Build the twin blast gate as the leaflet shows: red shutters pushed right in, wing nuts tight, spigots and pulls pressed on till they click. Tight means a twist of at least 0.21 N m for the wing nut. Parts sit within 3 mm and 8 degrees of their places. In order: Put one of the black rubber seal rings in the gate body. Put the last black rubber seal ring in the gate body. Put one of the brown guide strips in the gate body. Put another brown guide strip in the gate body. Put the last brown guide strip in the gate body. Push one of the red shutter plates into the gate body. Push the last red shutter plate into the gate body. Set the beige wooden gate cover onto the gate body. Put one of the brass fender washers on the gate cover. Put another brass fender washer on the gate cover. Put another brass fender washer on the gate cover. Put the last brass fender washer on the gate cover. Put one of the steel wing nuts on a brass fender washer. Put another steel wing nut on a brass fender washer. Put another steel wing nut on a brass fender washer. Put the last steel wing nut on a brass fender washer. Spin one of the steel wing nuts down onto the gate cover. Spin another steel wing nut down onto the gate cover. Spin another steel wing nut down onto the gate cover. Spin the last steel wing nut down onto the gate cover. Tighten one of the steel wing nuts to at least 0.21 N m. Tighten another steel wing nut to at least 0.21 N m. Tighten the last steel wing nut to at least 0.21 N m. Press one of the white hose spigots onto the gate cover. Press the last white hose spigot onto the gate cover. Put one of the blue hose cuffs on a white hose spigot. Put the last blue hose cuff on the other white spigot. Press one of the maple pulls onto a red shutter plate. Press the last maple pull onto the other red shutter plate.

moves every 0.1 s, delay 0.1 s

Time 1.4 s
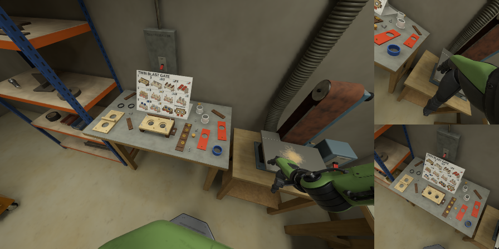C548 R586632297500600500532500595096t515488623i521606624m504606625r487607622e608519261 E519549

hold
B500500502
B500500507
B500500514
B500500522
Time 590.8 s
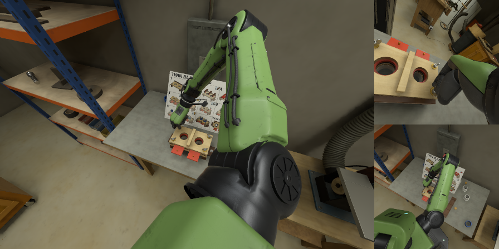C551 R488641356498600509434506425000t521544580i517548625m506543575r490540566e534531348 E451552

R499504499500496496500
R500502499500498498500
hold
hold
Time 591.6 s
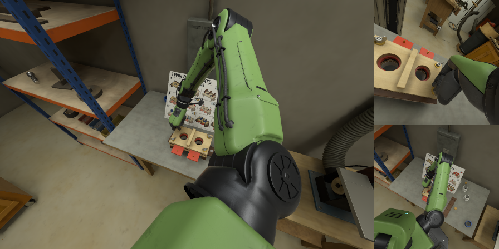C551 R488643356504599511440511421000t521544580i517548625m506543575r490540566e526531349 E451552

R495499502502505499500
R496499502502507500500
R496500503503509501500
R496500503503511501500i499500500
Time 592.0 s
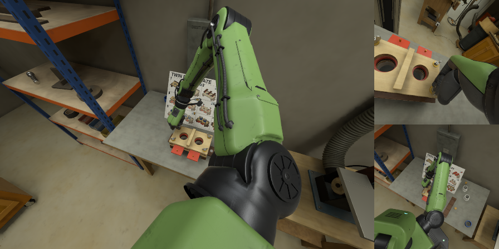C551 R486643357506599513436514424000t521544580i518548625m506543575r490540566e525530349 E451552

R496499503502510501500
R496499504502509501500
R497500504502508501500
R497500504501508501500
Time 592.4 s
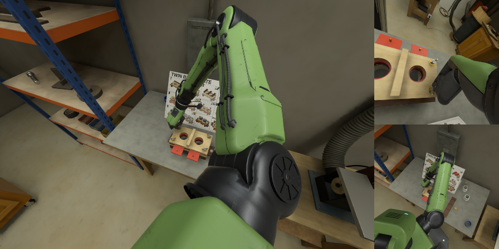C551 R485643358507598516425516435000t521544580i517548624m506543575r490540566e528529349 E451552

R497499505501509501500i499501500
R498499505501509501500
R498499505502508501500
R498499505502508501500i499503501
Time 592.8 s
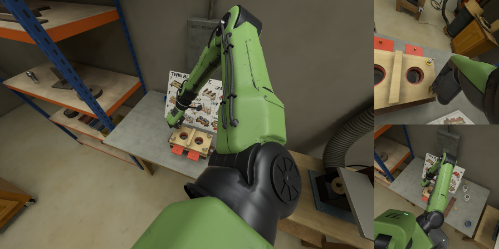C551 R485643358508599515418515445000t521544580i517547624m506543575r490540566e531529348 E451552

R498499505501509501500
R498499506501509501500
R498499507501509501500
R498499507501508501500
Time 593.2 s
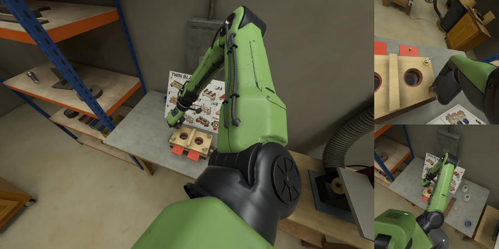C551 R484643358509598515412515456000t521544580i517547624m506543575r490540566e534530348 E451552

R498499506501505500500i499503501
hold
R499500506501501500500
hold
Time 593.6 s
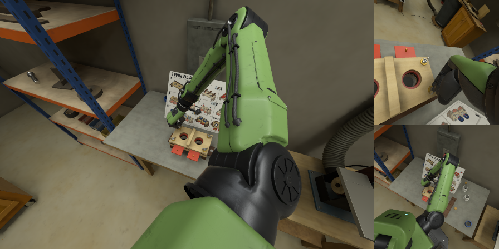C551 R484643359510599514409515462000t521544580i517547624m506543575r490540566e535530348 E451552

R499499505
R499499506501504501500
R499499506500507501500
R498499506500509501500
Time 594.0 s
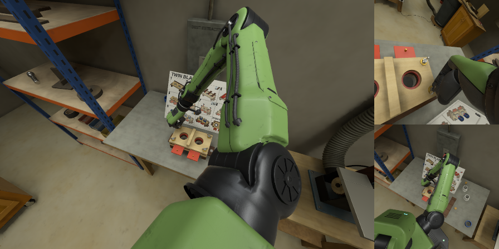C551 R484643359510599514408514463000t521544580i517547624m506543575r490540566e536530348 E451552

R498499506501509502500
R499499506501509502500i499504501
R499499506500509502500
R499499506500510502500
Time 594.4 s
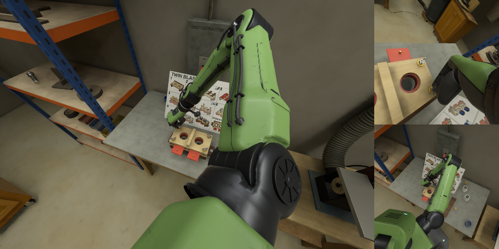C551 R484643359509599511404512476000t521544580i517547624m506543575r490540566e539531348 E451552

R499499506500510502500
R500499507500509502500
R500499507500508502500i499506502
R500499508500508502500
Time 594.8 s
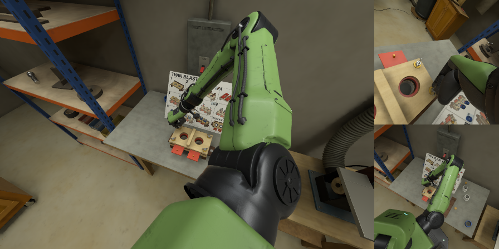C551 R484643359508599509401509489000t521544580i517547624m506543575r490540566e542532347 E451552

R500499508500508502500
R500499508500508502500i498505501
R500499508499509502500
R500499508499509501500
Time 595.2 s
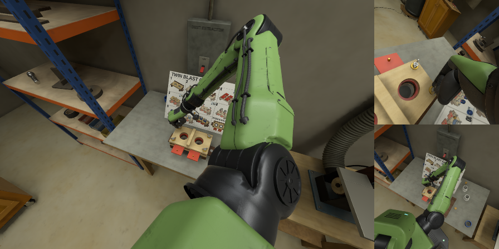C551 R485643360506600506400506499000t521544580i517548624m506543575r490540566e545534347 E451552

R500499509500508501500
R500500509500508502500i498509503
R500500509500509502500i499504501
R501500510500509502500i498508502
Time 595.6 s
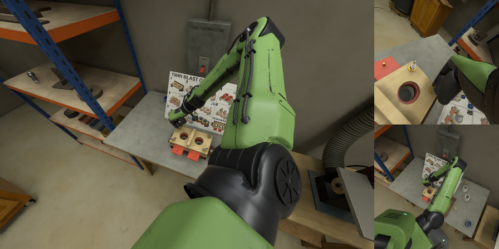C551 R485643360505600503401505511000t521544580i517549624m506543575r490540566e548535347 E451552

R501500510500509502500i498507502
R501500511499511503500i498508503
R502500512499513504500i499502501
R503500512499513505500i498504501
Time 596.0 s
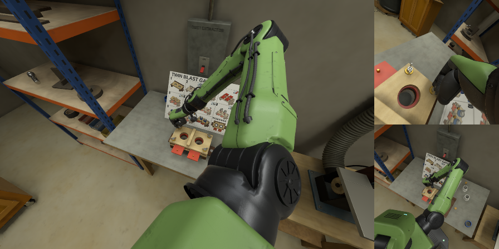C551 R485643361502600500403502524000t521544580i517549625m506543575r490540566e551536346 E451552

R503500513499513504500i499502500
R503500513500509503500
hold
hold
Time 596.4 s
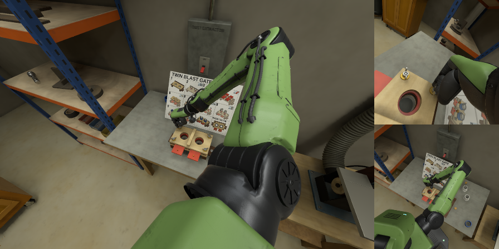C551 R486643361496600496408498538000t521544580i517548624m506543575r490540566e556539345 E451552

R505501512501503502500i498504501
R506501513501504503500i498505501
R506501514501504503500
R506501515501504502500
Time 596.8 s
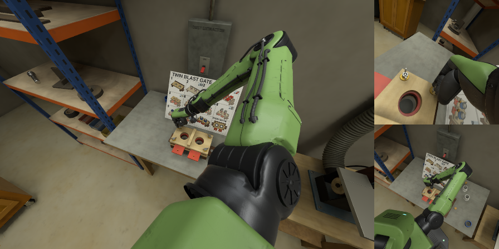C551 R486643361493600496409496540000t521544580i517548625m506543575r490540566e559541344 E451552

R506501516501505503500
R507501517500506504500
R508501517499506505500
R508501517499506505500
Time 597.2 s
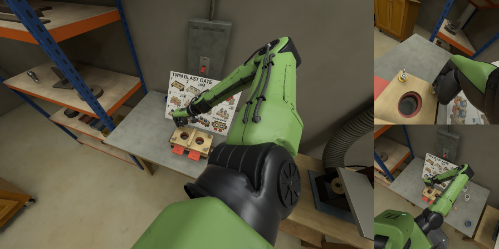C551 R487643362489599495410493544000t521544580i517549625m506543575r490540566e564544343 E451552

R507502516500505503500
Ri499502501
hold
Ri499501500
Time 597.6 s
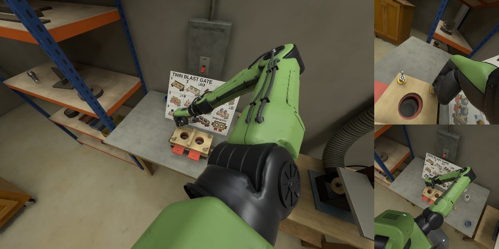C551 R487642362484598492413490549000t521544580i517549625m506543575r490540566e567547341 E451552

R507501516501502500500
R507502516499504501500
R508502517497505503500
R508502517496506504500i499499500
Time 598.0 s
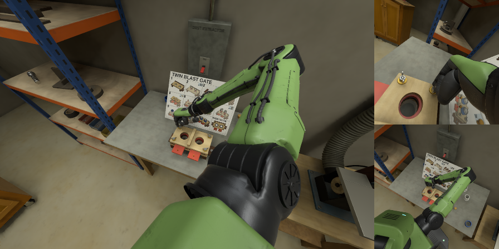C551 R487643362483598491414490550000t521544580i517550625m506543575r490540566e567548341 E451552

R509503517496507504500
R509503518495509504500
R510503518494509505500
R510504518496507503500i499496499
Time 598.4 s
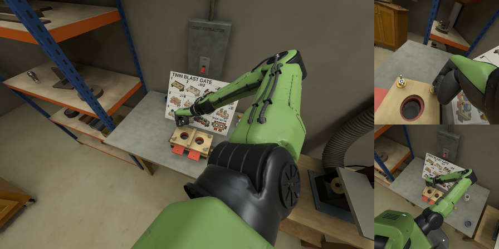C551 R487643363476596484418489556000t521544580i517551626m506543575r490540566e570550340 E451552

hold
Ri499495498
Ri500495498
hold
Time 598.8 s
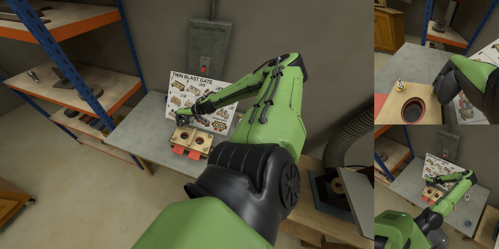C551 R488642363472594480421489560000t521544580i517550625m506543575r490540566e572552339 E451552

R511503517
R512504518
R513504518
R513504519
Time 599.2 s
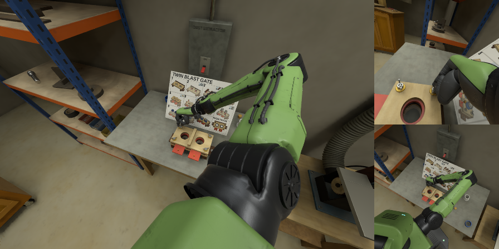C551 R488642363472594480421489560000t521544580i517549625m506543575r490540566e572551339 E451552

hold
hold
hold
R510504516502504500500
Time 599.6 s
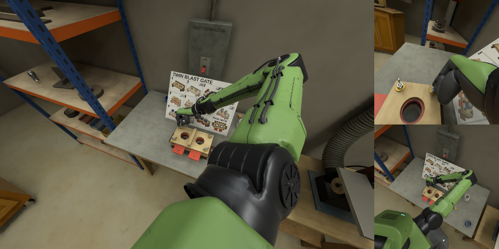C551 R488643363472594480421489560000t521544580i517550625m506543575r490540566e572552339 E451552

R508504513502506502500i500495498
R506503510501507503500
R505503508500508504500
R503503505499508505500
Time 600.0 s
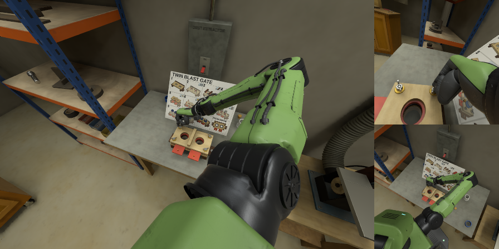C551 R487643363469594482424487564000t521544580i517549625m506543575r490540566e573554337 E451552

R502502503499507505500
R502501502499505505500i500497499
R501500501499504504500
hold
